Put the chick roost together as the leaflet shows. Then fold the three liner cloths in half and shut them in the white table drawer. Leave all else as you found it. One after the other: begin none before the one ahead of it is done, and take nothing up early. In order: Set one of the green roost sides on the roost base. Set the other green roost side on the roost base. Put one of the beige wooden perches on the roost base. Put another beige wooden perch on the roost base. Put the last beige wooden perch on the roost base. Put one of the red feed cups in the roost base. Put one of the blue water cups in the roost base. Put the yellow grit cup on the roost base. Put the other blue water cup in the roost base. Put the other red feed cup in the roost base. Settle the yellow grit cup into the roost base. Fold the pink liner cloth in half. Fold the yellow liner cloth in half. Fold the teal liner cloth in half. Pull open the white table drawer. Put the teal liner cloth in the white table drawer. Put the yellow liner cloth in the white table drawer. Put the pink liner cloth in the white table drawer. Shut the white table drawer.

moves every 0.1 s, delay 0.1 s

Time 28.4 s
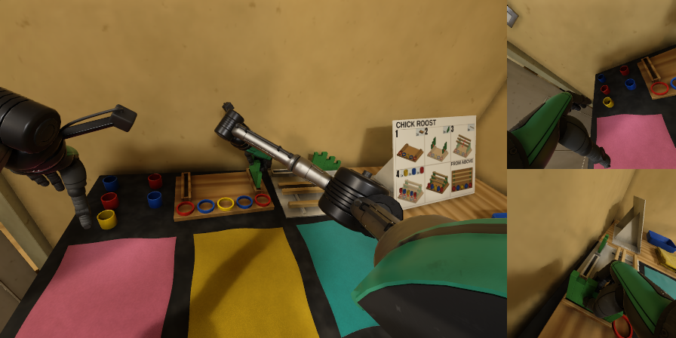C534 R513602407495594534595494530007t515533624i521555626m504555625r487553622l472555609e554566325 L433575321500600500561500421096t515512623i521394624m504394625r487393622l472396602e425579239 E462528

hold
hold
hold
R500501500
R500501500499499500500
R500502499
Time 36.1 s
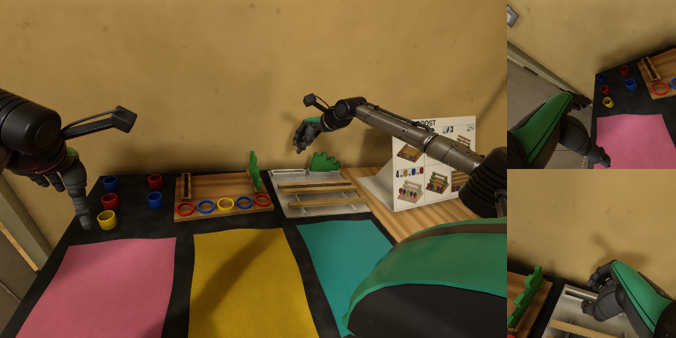C534 R548587413469595502492496600028t515525624i521568625m504569625r488569622l472570609e599543310 L433575321500600500561500421096t515512623i521394624m504394625r487393622l472396602e425579239 E462528

hold
R502499499500498500500
hold
hold
R500500500
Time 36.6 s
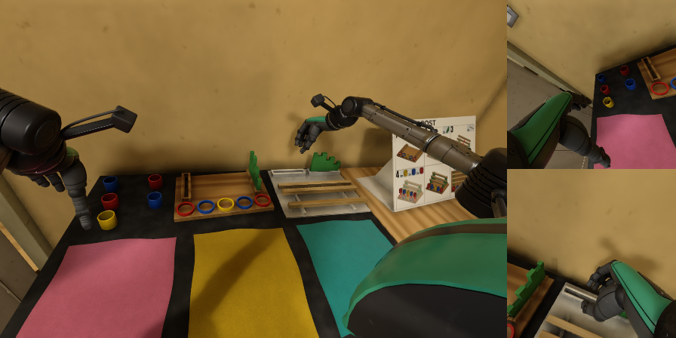C534 R550587413469595499484495599028t515525624i521568625m504569625r488569622l472570609e599544310 L433575321500600500561500421096t515512623i521394624m504394625r487393622l472396602e425579239 E462528

B497495500
B492487500
B487478500
B483472500
B479466500
B478464500
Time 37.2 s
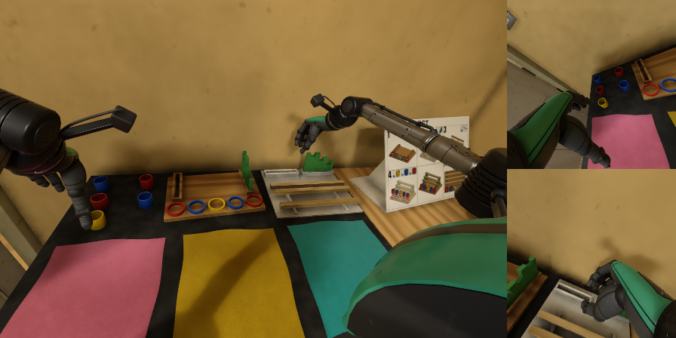C534 R550587413469595499484496599028t515525624i521568625m504569625r488569622l472570609e599544310 L433575321500600500561500421096t515512623i521394624m504394625r487393622l472396602e425579239 E462528

B478464500
B480468500
B483473500
B489481500
B494489500
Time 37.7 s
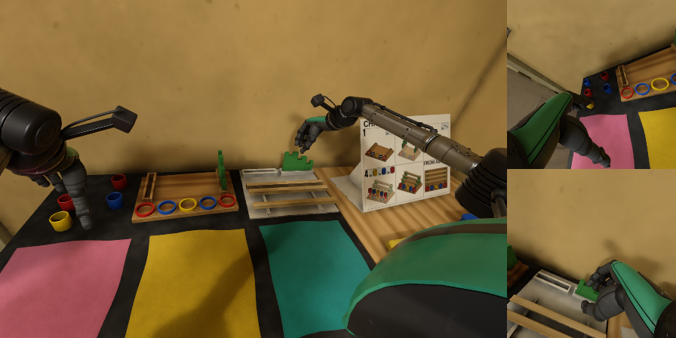C534 R550587413468595499484495599028t515525624i521568625m504569625r488569622l472570609e598544310 L432575321500600500561500421096t515512623i521394624m504394625r487393622l472396602e424579239 E462528

hold
hold
hold
hold
hold
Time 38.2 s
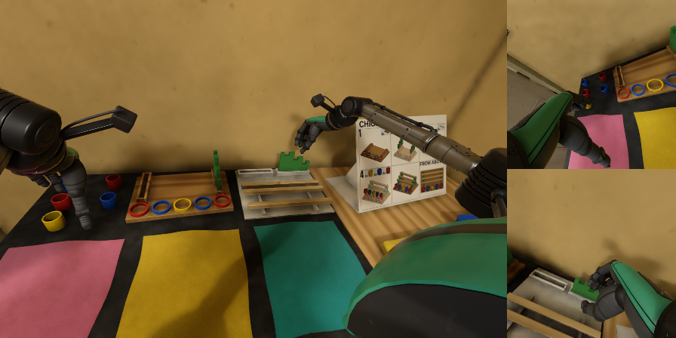C534 R550587413469595499484496599028t515525624i521568625m504569625r488569622l472570609e599544310 L433575321500600500561500421096t515512623i521394624m504394625r487393622l472396602e425579239 E462528

hold
hold
R499501505
R498503511501499500500
R496507518501498499500
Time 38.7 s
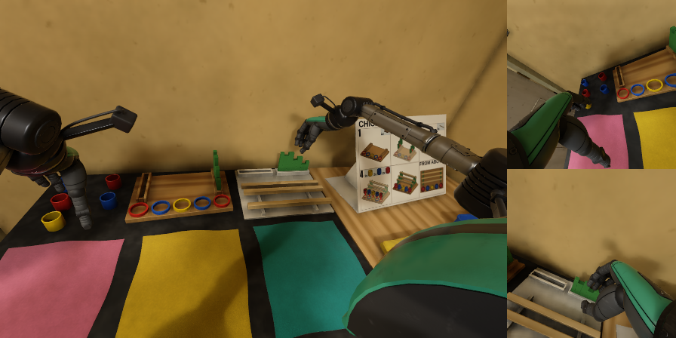C534 R550587414469595499484496599028t515525624i521568625m504569625r488569622l472570609e598545311 L433575321500600500561500421096t515512623i521394624m504394625r487393622l472396602e425579239 E462528

R496509522502497499500
R495512523502497499500
R496513520
R497513513501499499500
R498512507
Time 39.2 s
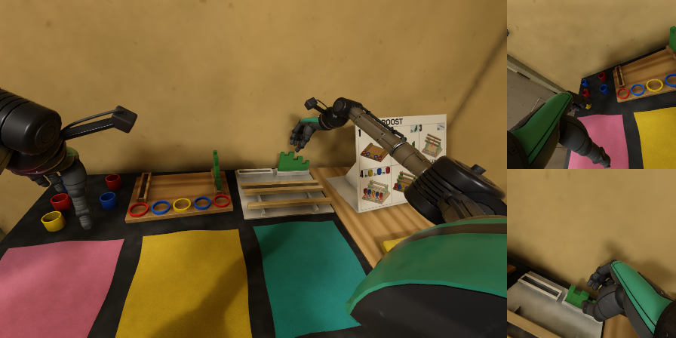C534 R548593424470595500480494598028t515525624i521568625m504569625r488569622l472570609e586554318 L433575321500600500561500421096t515512623i521394624m504394625r487393622l472396602e425579239 E462528

hold
R500503500
hold
hold
hold
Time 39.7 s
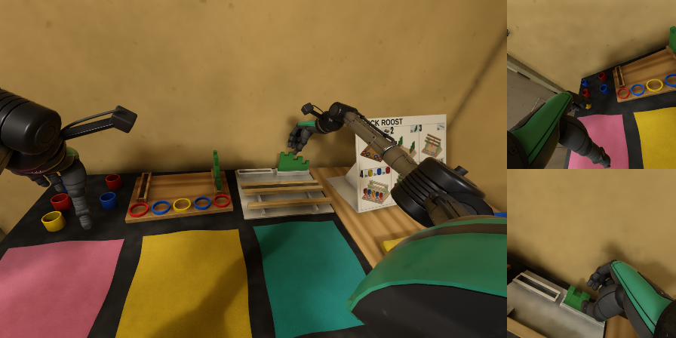C534 R547596426470595500479493598028t515525624i521568625m504569625r488569622l472570609e583556319 L433575321500600500561500421096t515512623i521394624m504394625r487393622l472396602e425579239 E462528

R501501500
R501504500
R500506500
R500506500
R500505501
R500505500
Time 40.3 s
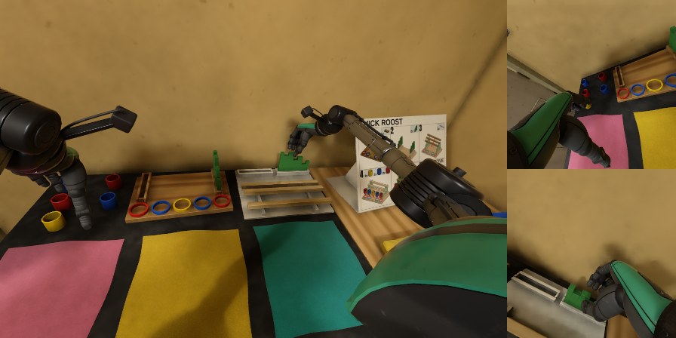C534 R548598426470595500479493598028t515525624i521568625m504569625r488569622l472570609e583556319 L433575321500600500561500421096t515512623i521394624m504394625r487393622l472396602e425579239 E462528

R500505500
R500506500
R500506500
R500506500
R500505500
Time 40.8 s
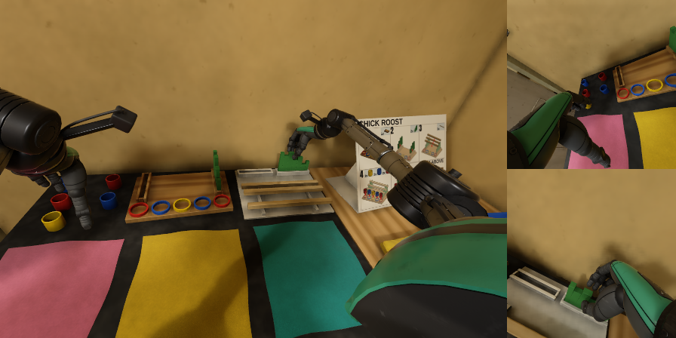C534 R548601426470595500479493598028t515525624i521568625m504569625r488569622l472570609e582557320 L433575321500600500561500421096t515512623i521394624m504394625r487393622l472396602e425579239 E462528

R500505500
R500505500
R500506500
R500506500
R500506500
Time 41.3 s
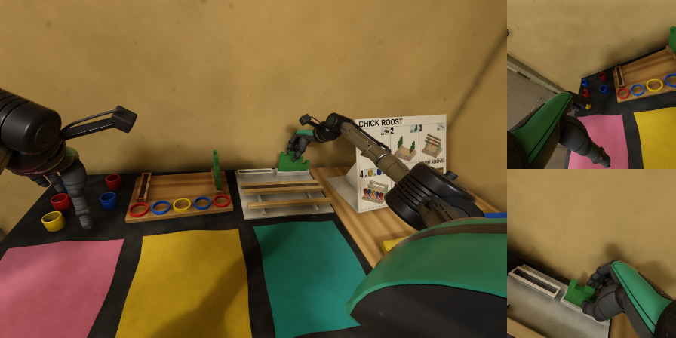C534 R548605426470595500479493598028t515525624i521568625m504569625r488569622l472570609e581559320 L433575321500600500561500421096t515512623i521394624m504394625r487393622l472396602e425579239 E462528

R500506500
R500506500
R500505500
R500505500
R501505500
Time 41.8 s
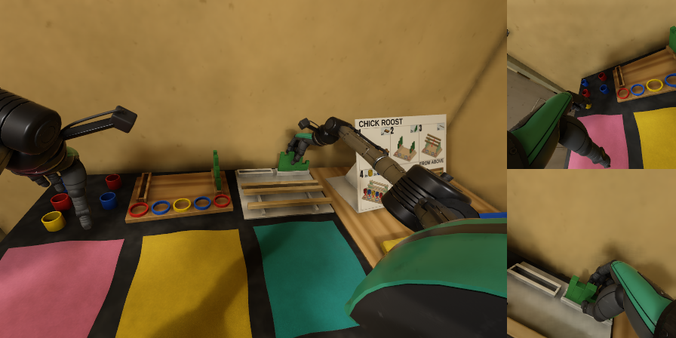C534 R548608426470595500479493598028t515525624i521568625m504569625r488569622l472570609e580560320 L433575321500600500561500421096t515512623i521394624m504394625r487393622l472396602e425579239 E462528

R501506500
R500506500
R500506500
R500504500
R500502500
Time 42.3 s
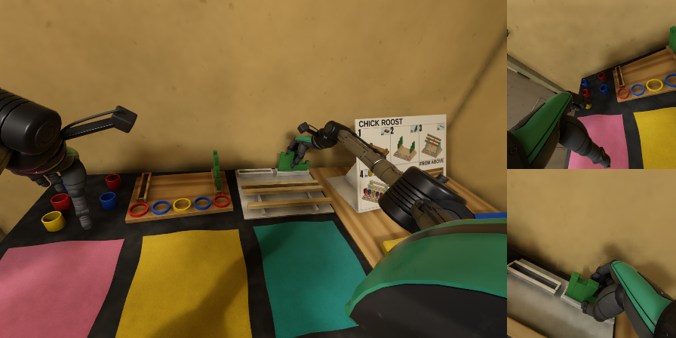C534 R548611426470595500479493598028t515525624i521568625m504569625r488569622l472570609e579561320 L433575321500600500561500421096t515512623i521394624m504394625r487393622l472396602e425579239 E462528

hold
hold
R499500502t500502500m500499500r500499500l501499500
R498501503t500505500i500496500m500495500r500495500l501495500
Rt500505500
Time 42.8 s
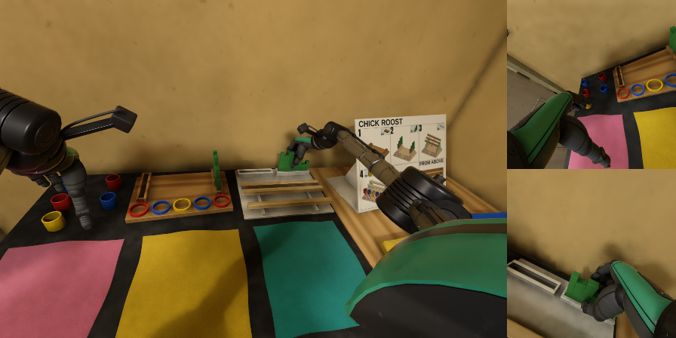C534 R547611427470595500479493598027t515526624i521568625m504568625r488568622l472570609e579561320 L433575321500600500561500421096t515512623i521394624m504394625r487393622l472396602e425579239 E462528

Rt500505500i500496500m500495500r500495500l500495500
Rt500504500i500495500m500495500r500495500l500496500
Rt500499500m500495500r500495500l500496500
Ri500495500m500495500r500495500l500496500
Ri500495500m500495500r500495500l500496500
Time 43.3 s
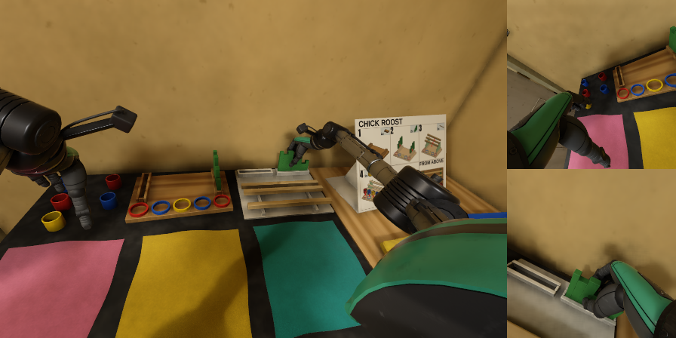C534 R547612427470595500479493598015t515531625i521561625m504560625r488560622l473562609e578561321 L433575321500600500561500421096t515512623i521394624m504394625r487393622l472396602e425579239 E462528

Ri500495500m500495500r500495500l500496500
Ri500495500m500495500r500495500l500496500
Ri500495500m500495500r500495500l500496500
Ri500495500l500495500
Rt500509498i500498499m500499499r500496500l500494500
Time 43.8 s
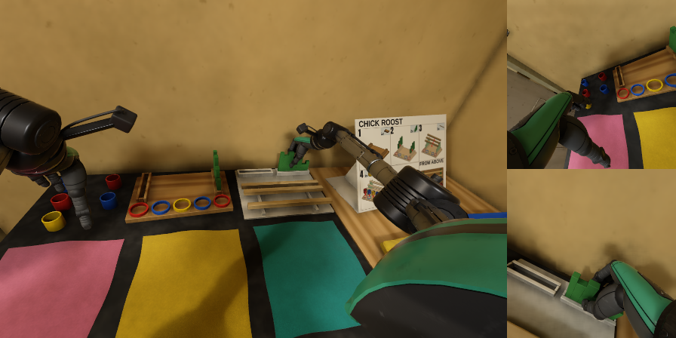C534 R547612427470595500479493598010t515528625i521554626m504553626r487552622l472556609e578561321 L433575321500600500561500421096t515512623i521394624m504394625r487393622l472396602e425579239 E462528

Rt501516495i500496497m500499498
Rt502521493i500494496m500497497r500497499
Rt502519495i500493497r501495498
Rt501518495i499492497m501495498
R500496500
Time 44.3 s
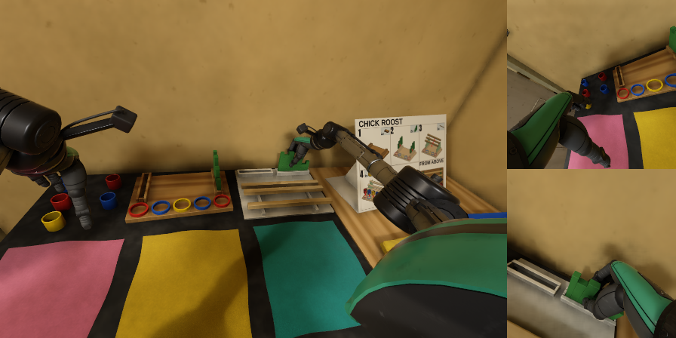C534 R547612427470595500479493598007t515531624i521553625m504553625r487552623l472551609e578561321 L433575321500600500561500421096t515512623i521394624m504394625r487393622l472396602e425579239 E462528

R500493501
R500489501m500496498l501498499
R500486500
R500484499
R501484499
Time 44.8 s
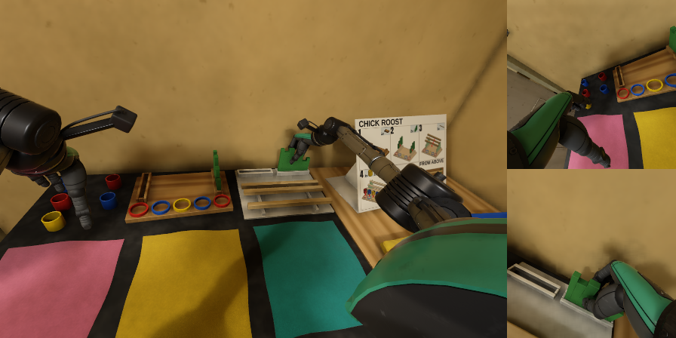C534 R547607427470595500479493598007t515531624i520553625m504553625r487551623l472551609e578560321 L433575321500600500561500421096t515512623i521394624m504394625r487393622l472396602e425579239 E462528

R501488500
R500491500
hold
hold
hold
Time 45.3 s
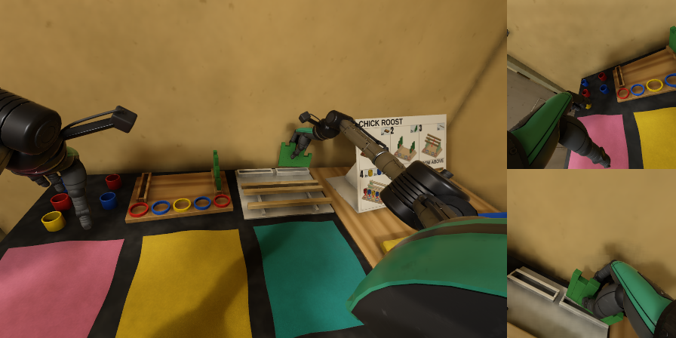C534 R547603427470595500479493598007t516532624i520554625m504552625r487550622l473550608e580558321 L433575321500600500561500421096t515512623i521394624m504394625r487393622l472396602e425579239 E462528

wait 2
R501492494
R502484488500501500500
R500477482500504500500t499517494r501496498l500501501
R494476479500507500500
R486479481500512500500
